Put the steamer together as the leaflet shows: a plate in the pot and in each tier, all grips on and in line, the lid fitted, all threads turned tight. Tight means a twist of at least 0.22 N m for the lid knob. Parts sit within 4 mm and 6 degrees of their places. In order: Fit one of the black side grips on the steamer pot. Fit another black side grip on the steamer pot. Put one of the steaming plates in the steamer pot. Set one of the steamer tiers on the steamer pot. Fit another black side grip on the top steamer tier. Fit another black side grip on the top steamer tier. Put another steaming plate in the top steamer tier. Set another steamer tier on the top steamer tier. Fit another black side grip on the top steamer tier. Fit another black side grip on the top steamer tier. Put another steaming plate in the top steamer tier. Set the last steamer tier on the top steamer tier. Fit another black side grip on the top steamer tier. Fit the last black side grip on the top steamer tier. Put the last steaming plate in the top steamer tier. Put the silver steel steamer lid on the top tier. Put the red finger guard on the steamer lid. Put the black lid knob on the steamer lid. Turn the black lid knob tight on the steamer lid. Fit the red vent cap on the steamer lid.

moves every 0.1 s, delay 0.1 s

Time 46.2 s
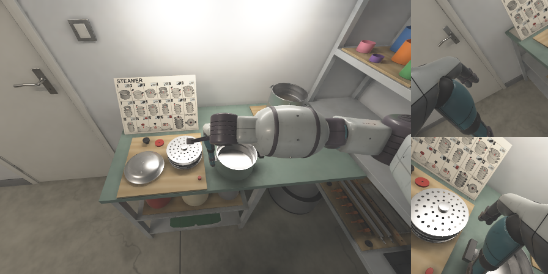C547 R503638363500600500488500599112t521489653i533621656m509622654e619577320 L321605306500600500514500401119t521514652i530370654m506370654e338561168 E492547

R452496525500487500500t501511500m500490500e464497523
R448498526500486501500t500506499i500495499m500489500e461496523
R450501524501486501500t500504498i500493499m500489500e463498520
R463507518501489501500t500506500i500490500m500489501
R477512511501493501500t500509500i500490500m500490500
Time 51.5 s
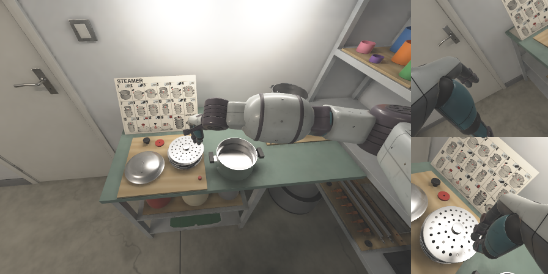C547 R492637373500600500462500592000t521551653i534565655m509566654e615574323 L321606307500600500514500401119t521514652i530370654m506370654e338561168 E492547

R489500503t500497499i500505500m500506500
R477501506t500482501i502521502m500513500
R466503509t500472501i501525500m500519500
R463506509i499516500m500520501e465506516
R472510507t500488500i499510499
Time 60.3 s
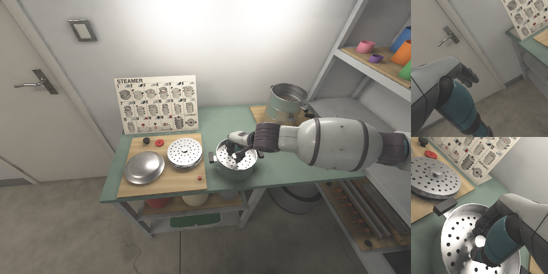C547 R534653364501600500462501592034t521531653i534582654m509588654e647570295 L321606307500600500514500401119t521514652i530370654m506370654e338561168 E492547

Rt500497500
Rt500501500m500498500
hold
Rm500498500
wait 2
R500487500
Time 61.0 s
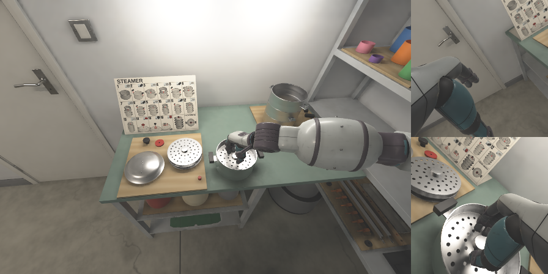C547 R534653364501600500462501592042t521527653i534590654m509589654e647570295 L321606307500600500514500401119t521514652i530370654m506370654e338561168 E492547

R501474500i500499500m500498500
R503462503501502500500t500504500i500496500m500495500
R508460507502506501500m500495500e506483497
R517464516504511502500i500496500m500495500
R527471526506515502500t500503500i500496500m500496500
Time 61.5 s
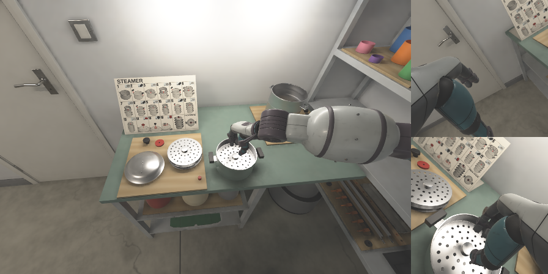C547 R537636367500600503469497595034t521530653i534585654m509584654e650564293 L321606307500600500514500401119t521514652i530370654m506370654e338561168 E492547

R533478531506517501500i500496500
R535480533507518501500t500503500m500499500
R534481533507518501500t500500501i500501500
R534481532508517500500t500504499i499498499m500497499e503494497
R534481533508517499500t500500501i500499500m500500501e502494500
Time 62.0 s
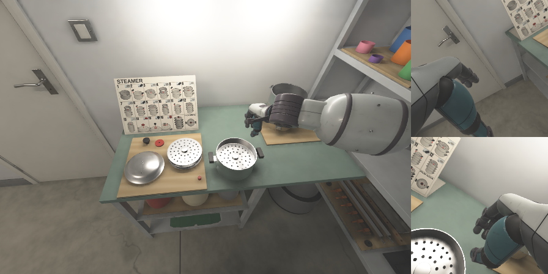C547 R555625384500599515500485599028t521533653i534582654m509581654e653561289 L321606307500600500514500401119t521514652i530370654m506370654e338561168 E492547

R534481533508518499500t500503500i499500500m500499500e500496502
R533482533508518499500t501509499i500497500m500497499e497499505
R533481533508518498500t500501500i500500501m500501500
R533483533508517497500
R533482533508517497500i500501500
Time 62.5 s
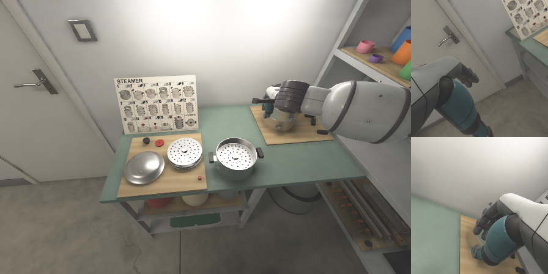C547 R572615401508596527529472591024t522537653i534581655m509580654e652560292 L321606307500600500514500401119t521514652i530370654m506370654e338561168 E492547

R533482533507518496500
R533482534507518496500e488499517
R532484535507518495500
R531487533507517495500
R524497526505513496500
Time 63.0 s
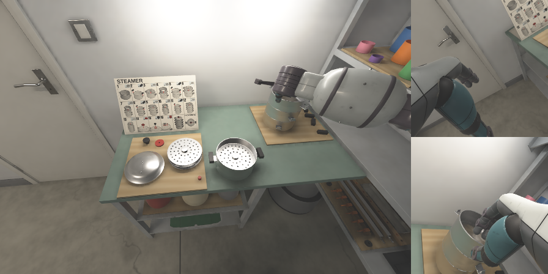C547 R592606420524591533555459573026t521535653i533581654m509581655e646560299 L321606306500600500514500401119t521514652i530370654m506370654e338561168 E492547

R516506517503509497500
R507508508502505498500
hold
hold
hold
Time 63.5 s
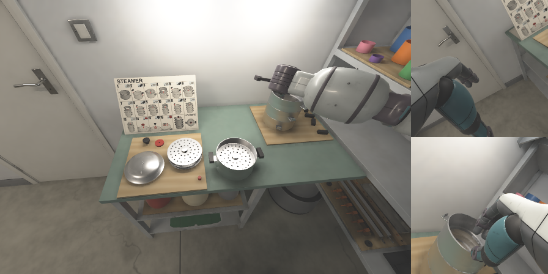C547 R595608423528590533558456568026t521535653i533581654m509581655e643562302 L321606307500600500514500401119t521514652i530370654m506370654e338561168 E492547

R500511500
R501522500
R501530500e498507501
R501528500
R500526500
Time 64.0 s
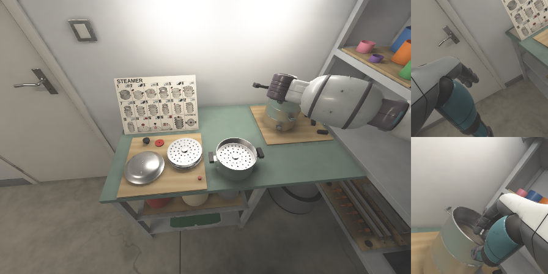C547 R595619422528590533558456568026t521535653i533581654m509581655e642565302 L321606306500600500514500401119t521514652i530370654m506370654e338561168 E492547

R499523500
R499514500
R500505500
hold
Rt500503500i500499500m500498500
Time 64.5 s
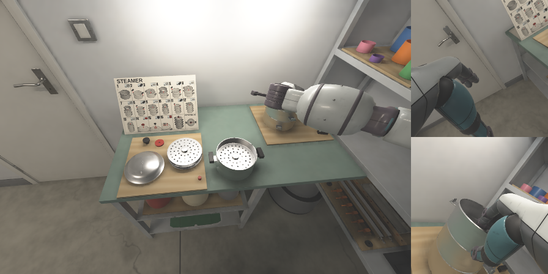C547 R595624423528590534558456568026t521535653i533581654m509581655e642568302 L321606306500600500514500401119t521514652i530370654m506370654e338561168 E492547

Rt500506500i500496500m500495500
Ri500496500m500494500
Rt500505500i500496500m500494500
Rt500505500i500496500m500494500
Rt500505500i500496500m500494500
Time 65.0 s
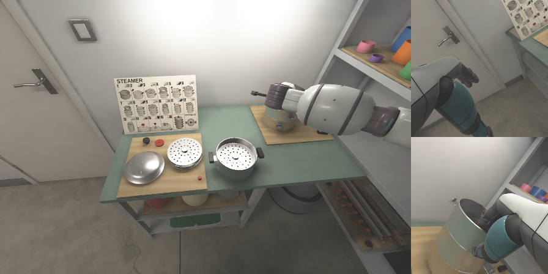C547 R595624423528590534558456568011t522542653i534576655m509573655e642568302 L321606306500600500514500401119t521514652i530370654m506370654e338561168 E492547

Rt500505500i500495500m500494500
Rt500505500i500495500m500499499
Rt500505500i500495500
Rt500501500i500499500m500498499
Rt501510496i499495498m499492497
Rt502521491i498489495m499487495
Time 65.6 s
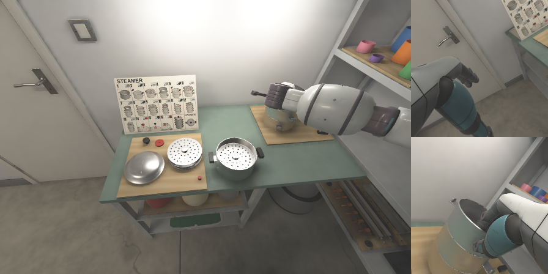C547 R595624423528590533558456568001t522548654i534571655m509570654e642568302 L321606306500600500514500401119t521514652i530370654m506370654e338561168 E492547

Rt503529487i497486494m498484493
hold
hold
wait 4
R498486497500499499500
R495475492501496499500
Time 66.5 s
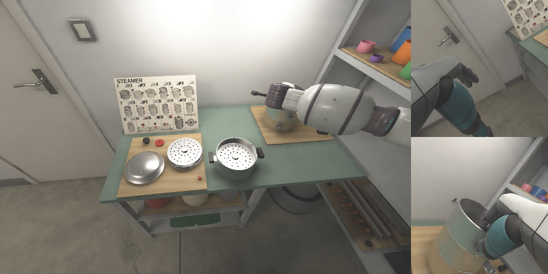C547 R595623422528590533558457569000t521550652i533569654m508568655e642567302 L321606306500600500514500401119t521514652i530370654m506370654e338561168 E492547

R486474477501490500500e517485483
R478485460501484500500e523486474
R472494451501481500500e525489469
R471500450500480500500e524492468
R471502451500480500500e521492469
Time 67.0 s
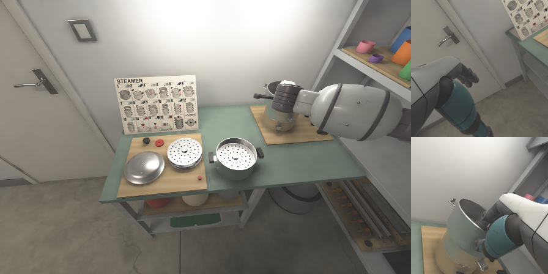C547 R585616407520590539541456580000t521550652i533570654m508568655e653561290 L321606307500600500514500401119t521514652i530370654m506370654e338561168 E492547

R471502451500480500500e520491469
R470502450500481500500e518491471
R470502450500480500500
R470503450501480501500
R471502451501480501500
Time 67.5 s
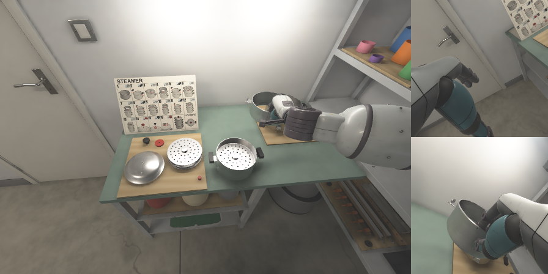C547 R569617382506590543511456589000t521550652i533569654m508568655e661557275 L321606306500600500514500401119t521514652i530370654m506370654e338561168 E492547

R471503451500480501500
R471502452500480501500
R471504451500480500500
R471507452500480501500
R473516456500480501500
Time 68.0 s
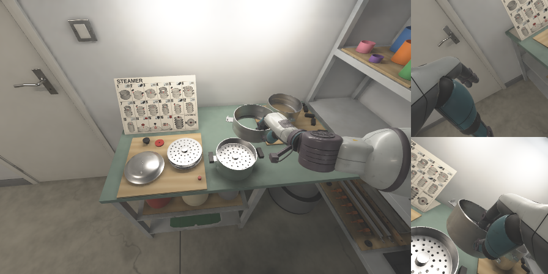C547 R553619357491590542480457588000t521550652i533569654m508568655e666554263 L321606307500600500514500401119t521514652i530370654m506370654e338561168 E492547

R477524462500481501500
R485528475501487501500m500484491
R493526487501494501500
R498517496500498501500
R499506499500499501500
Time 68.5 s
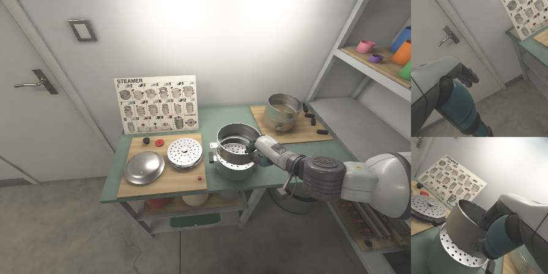C547 R545631344482590539461457581000t521550652i533569654m510568655e667556261 L321606306500600500514500401119t521514652i530370654m506370654e338561168 E492547

hold
hold
R500496500500501500500e499496503
R500493501499502498500
R499491502498502498500
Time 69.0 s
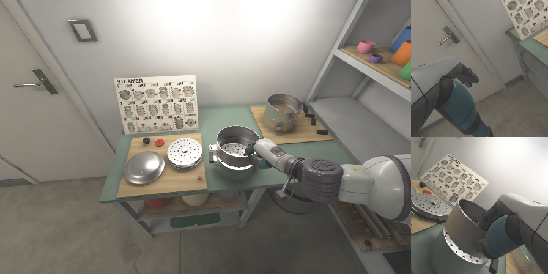C547 R544630344483591538461458582000t522550653i533569654m510568655e667555263 L321606307500600500514500401119t521514652i530370654m506370654e338561168 E492547

R499495500498501498500
R500499500
R500504500t502526489
R500507501501501500500
R499507501
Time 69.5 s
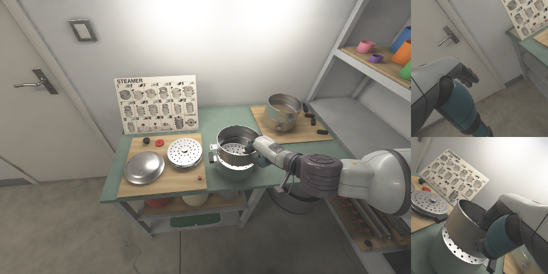C547 R544631344485592536461461584000t522550653i533569654m510568655e666556264 L321606307500600500514500401119t521514652i530370654m506370654e338561168 E492547

R498505502502500501500
R498504502
R500505500503500502500
R501507498505500502500
R502508497505500502500
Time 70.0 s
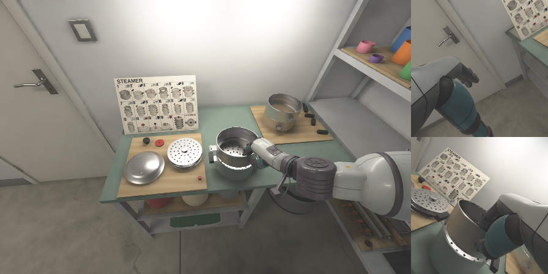C547 R544634345484591538462459583000t522550653i533569654m510568655e666558265 L321606307500600500514500401119t521514652i530370654m506370654e338561168 E492547

R501507497
R501505498502500501500
R501505498
hold
hold
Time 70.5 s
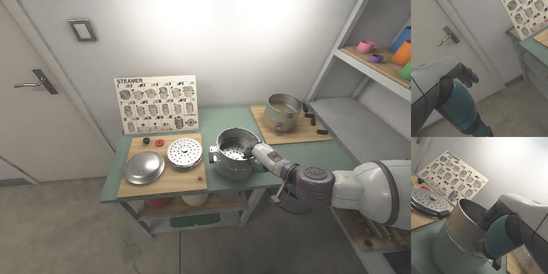C547 R545638344483590541463456581000t522550653i533569654m510568655e666559264 L321606307500600500514500401119t521514652i530370654m506370654e338561168 E492547

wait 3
R500500500
hold
hold
R500501500500500500500t502520492i499491496m498488493
Rt500507498i500497499m499496498
Rt500499500i500501500m500501500
hold
Rt500499500i499500500
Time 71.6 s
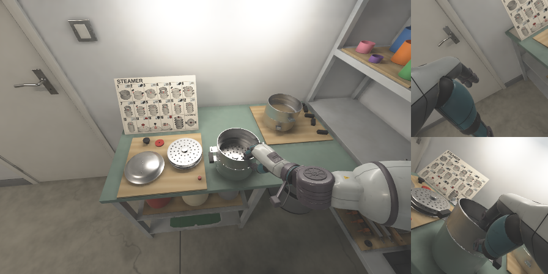C547 R545638344483590541463456581001t522549653i533571654m510570655e666560264 L321606307500600500514500401119t521514652i530370654m506370654e338561168 E492547

Rt500499500i499500500m500500499
Rt500497500i500503500m500502500
Rt500493500i500507500m500508499
Rt500492500i501507500m499507499
Rt500495500i501503500m499504499
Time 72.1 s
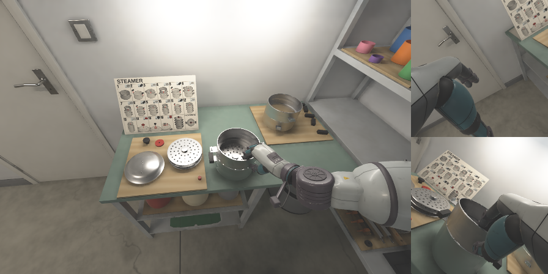C547 R545638344483590541463455581015t521542653i533577654m510577654e666560264 L321606307500600500514500401119t521514652i530370654m506370654e338561168 E492547

Rm499500500
Ri500498500
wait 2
R500490500
R500479500
R500468500
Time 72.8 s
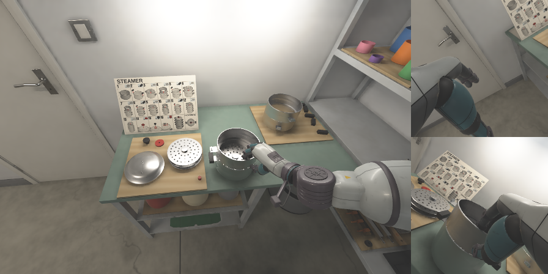C547 R545634344483590541463455581016t521540653i533576654m509577654e666558263 L321606307500600500514500401119t521514652i530370654m506370654e338561168 E492547

R499465500
R500474501
R500488501
hold
hold
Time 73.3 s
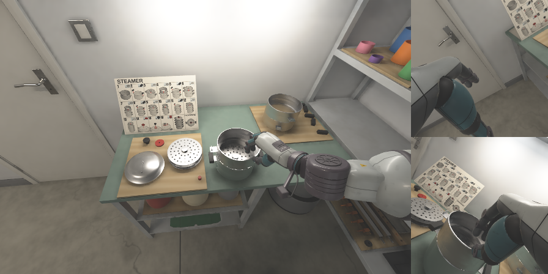C547 R545624344483590541463456581016t521540653i533576654m509577654e667554261 L321606307500600500514500401119t521514652i530370654m506370654e338561168 E492547

hold
R500500500
Ri500501501
Rt500494502i500508503m500496497
Rt499479504i497525504m498483483
Rt500462502i494538501m499476460
Rt501458498i491540496m500487452
Rt501468495i492528494m501498463
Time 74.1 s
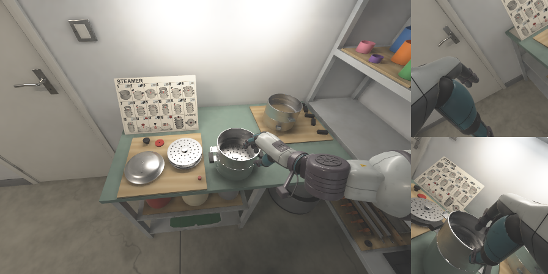C547 R545624344483589541463455581051t521510657i529609658m507554622e667554261 L321606307500600500514500401119t521514652i530370654m506370654e338561168 E492547

Ri494514496m501501481
Rm501499492
hold
hold
R512502507499506500500t500506502i500498501
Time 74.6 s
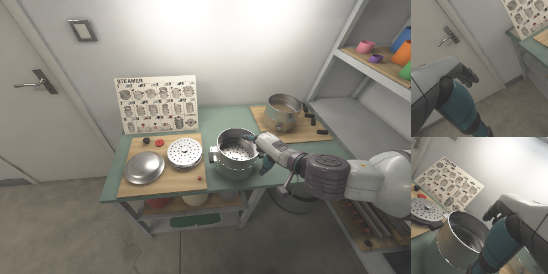C547 R545624344483589541463455581085t522487652i522630653m509554593e667554261 L321606307500600500514500401119t521514652i530370654m506370654e338561168 E492547

R524505515497513499500t500510502i500495502
R536509522496519499500t500512501i500492502
R543510527495522499500t500511500i500490501
R547511529495525499500t500509499i500490500
R548511530495525499500t500509500i500491500e496501510
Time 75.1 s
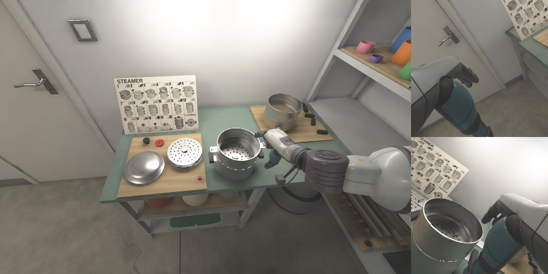C547 R561628354495592539487461591064t522501654i522618655m509554593e667554261 L321606307500600500514500401119t521514652i530370654m506370654e338561168 E492547

R548511530495526499500t500509500i500491500
R548510531495526499500t500505500i500490500
R548511530494526500500t500503500i500490500
R549511530495525501500t500503500i500496500
R549510530495525501500t500503500i500496500
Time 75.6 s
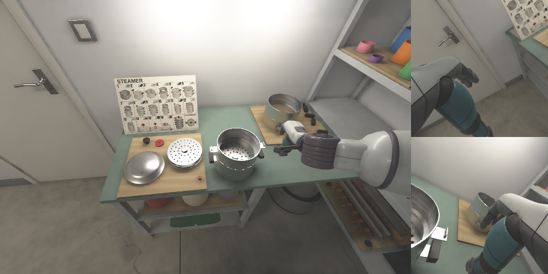C547 R586634368509596528529470591047t522511653i522603655m509554593e665556266 L321606307500600500514500401119t521514652i530370654m506370654e338561168 E492547

R549511530495526501500t500503500e493504518
R549510531496526502500t500503500i500496500m500500499
R549510531496525502500t500511499i501488499m500500497
R550511530496525503500t500501500i500501500m499500500
R550510531496525503500i499504500m500500501
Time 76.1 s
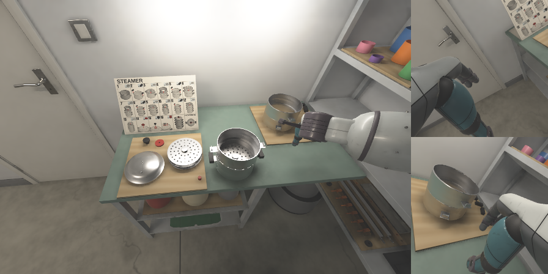C547 R615640384514598514570481569034t522520653i522594654m508554591e662559275 L321606306500600500514500401119t521514652i530370654m506370654e338561168 E492547

R550510531497526503500
R550510531497526503500e486508524
R550511530498525504500e485507525
R550510531499525504500e483508526
R551511530499525504500e480511528
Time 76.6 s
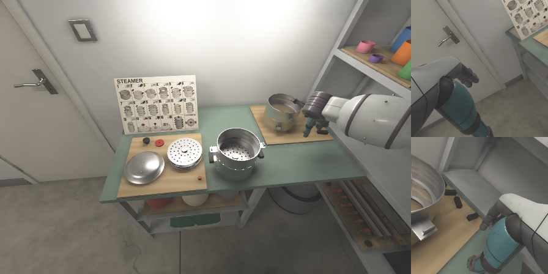C547 R638645397510599504593490536041t522516653i521600655m509554593e654563286 L321606306500600500514500401119t521514652i530370654m506370654e338561168 E492547

R551511530499525504500e477512530
R550513529500525504500e473514533
R546516528501524504500e469515535
R535518521501519503500
R522519512501513501500
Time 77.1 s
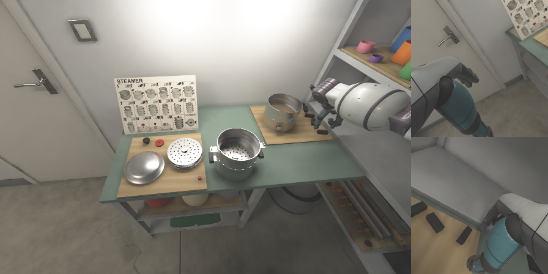C547 R662652411501600499600499494041t522515653i521600655m509554593e641570303 L321606307500600500514500401119t521514652i530370654m506370654e338561168 E492547

R509512505
R503504502501502499500
hold
hold
hold
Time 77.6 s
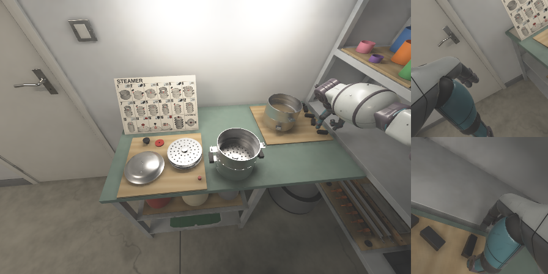C547 R666656413500600500599500486041t522515653i521600655m509554593e637572306 L321606307500600500514500401119t521514652i530370654m506370654e338561168 E492547

hold
hold
hold
hold
R500509503
R500517506500501500500
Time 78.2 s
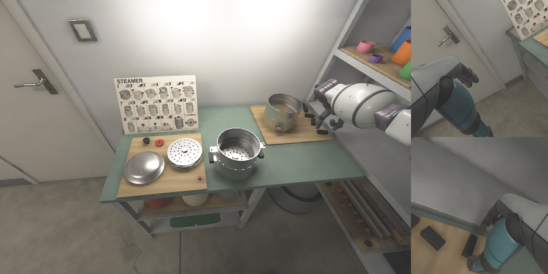C547 R666658414500600500599500486041t522515653i521600655m509554593e637572306 L321606307500600500514500401119t521514652i530370654m506370654e338561168 E492547

R499522505
R500519502
R500512500
hold
hold
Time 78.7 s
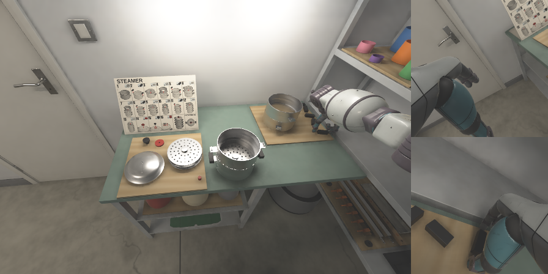C547 R666665415500600500599500485041t522515653i521600655m509554593e632576309 L321606307500600500514500401119t521514652i530370654m506370654e338561168 E492547

Rt500502500i500498500
Rt500506500i500495500
Ri500495500
Ri500495500
Rt500504500i501495500
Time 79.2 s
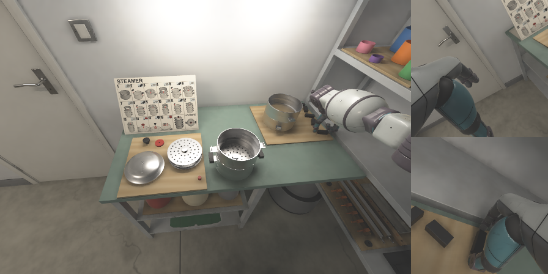C547 R666665415500600500599500485034t522521653i521596655m509554593e633576309 L321606307500600500514500401119t521514652i530370654m506370654e338561168 E492547

Ri501495500
Rt500504500i501495500
Ri500497500
Rt501511498i501488498m500500497
Rt502520496i503480496m500499496
Rt502523495i503477495m500500496
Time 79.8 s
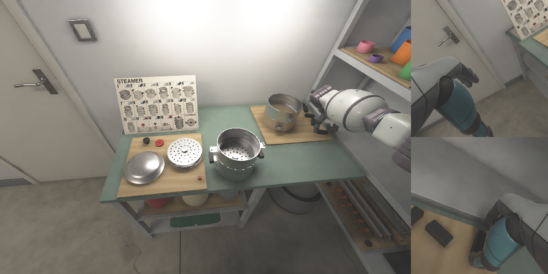C547 R666665415500600500599500485027t522525653i522591655m509554589e633576309 L321606307500600500514500401119t521514652i530370654m506370654e338561168 E492547

Rt502524495i504476495m500500496
Rm500500496
Rm500500496
Rm500500496
R500498500
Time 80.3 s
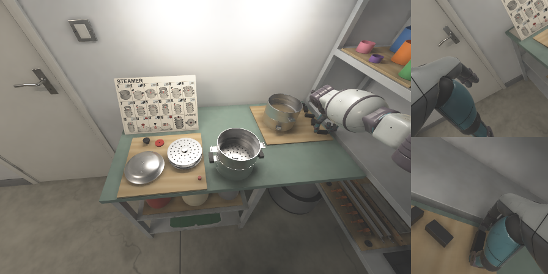C547 R666665415500600500599500485027t522525653i523591655m509554584e633576309 L321606307500600500514500401119t521514652i530370654m506370654e338561168 E492547

R499487500500499500500m500500496
R496474498500497500500
R484468492500489500500e527480479
R468471485500481500500m500502498e535479469
R457475479500476500500e536481465
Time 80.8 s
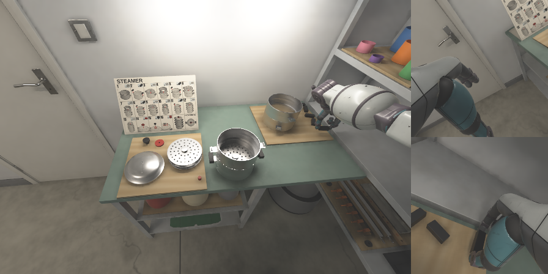C547 R659653412501600501600499499027t522525653i523591655m509555579e642570301 L321606307500600500514500401119t521514652i530370654m506370654e338561168 E492547

R451480476499474501500e531484466
R448482476499473501500e526484468
R448483476499472501500e522485472
R448484475499473501500e519487474
R448483476499473502500e516488477
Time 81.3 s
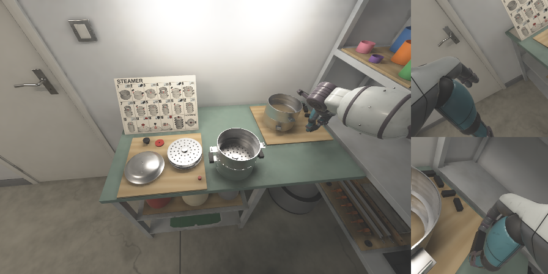C547 R631643399502600501587498549028t522525653i523591655m509556578e655562285 L321606306500600500514500401119t521514652i530370654m506370654e338561168 E492547

R448482476499473502500e514488479
R448483476499473501500e512489482
R448484476500473501500e510490484
R448483477500473501500
R448483477499472501500
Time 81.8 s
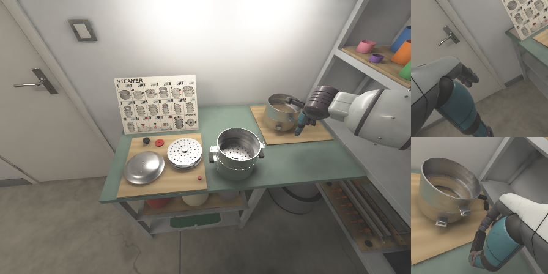C547 R607635388502600501559498581028t522525653i523591655m509556578e661557277 L321606306500600500514500401119t521514652i530370654m506370654e338561168 E492547

R448483477499472501500
R448483476499473502500
R448483476500473502500
R448484477500473501500e502493498
R448487477500473501500t503524495i502476495
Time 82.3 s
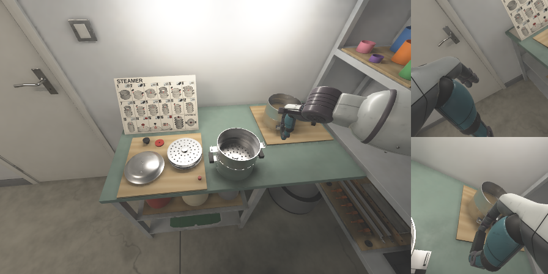C547 R580626376501600501515498599028t522525653i523591655m509556578e663554274 L321606306500600500514500401119t521514652i530370654m506370654e338561168 E492547

R457494482499478501500
R470505487499484501500
R484507494499491501500
R495504498500496501500
hold
